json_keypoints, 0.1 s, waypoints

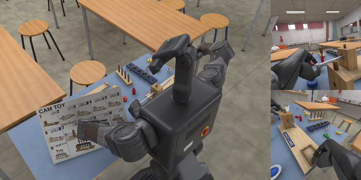R 377 -546 770, -23 37 -90, 85 53 0, 0, tips 16 39 124, 16 56 126, 7 44 74, -10 40 66, -21 39 60. L 359 -133 797, 49 -60 -64, -81 -3 -59, 8, tips 15 -31 124, 15 -64 125, 6 -43 71, -10 -40 63, -21 -39 57. Base. Camera -318 509 1878, 52 -47 -72, -67 -74 0
{"right": {"points": [405.3, -590.6, 878.3, 368.8, -551.2, 770.5, 385.7, -540.6, 770.5], "thumb": [16.0, 38.6, 124.3], "index": [16.1, 56.0, 125.5], "middle": [6.6, 43.8, 73.9], "ring": [-9.7, 40.4, 66.0], "little": [-21.4, 38.6, 59.7]}, "left": {"points": [300.9, -61.2, 873.6, 347.9, -133.4, 788.8, 370.8, -132.4, 805.4], "thumb": [15.5, -30.5, 123.7], "index": [15.3, -64.3, 125.0], "middle": [6.2, -43.4, 71.1], "ring": [-9.7, -40.1, 63.0], "little": [-20.9, -39.2, 56.8]}, "base": [0.0, 0.0, 0.000]}

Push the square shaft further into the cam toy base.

{"right": {"points": [405.3, -589.8, 872.8, 368.0, -550.7, 765.2, 384.7, -539.9, 765.1], "thumb": [9.1, 37.5, 124.3], "index": [16.5, 55.8, 125.7], "middle": [6.5, 43.8, 73.9], "little": [-21.1, 38.7, 59.1]}, "left": {"points": [300.1, -63.2, 876.4, 349.9, -134.7, 793.3, 366.2, -134.1, 804.9], "thumb": [18.4, -62.0, 110.4], "index": [21.2, -33.7, 111.0], "middle": [6.3, -43.5, 67.1], "ring": [-9.7, -40.2, 59.0], "little": [-20.6, -39.8, 54.6]}, "base": [0.1, 0.5, 0.001]}
